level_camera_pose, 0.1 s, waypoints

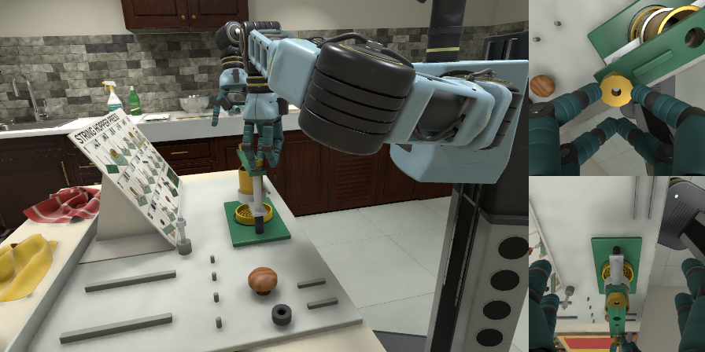R -78 136 853, 5 97 -25, 98 0 21, 112, tips 18 -66 131, 19 66 131, -19 66 131, -19 -66 131. L -6 179 598, -1 100 0, 33 0 94, 22, tips 18 19 131, 19 -20 131, -19 -5 130, -19 6 129. Base. Camera 377, -1 34 94, 100 4 0
R481534463505597475598500521112t500500500i500500500m500500500r500500500 L498545400499600500533500594022t500500500i500500500m500500500r500500500 B500500500

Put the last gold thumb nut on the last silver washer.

R480534463505597475598500521111 L498545398500600500559500581008t500489496i499521491m500516491r500484492
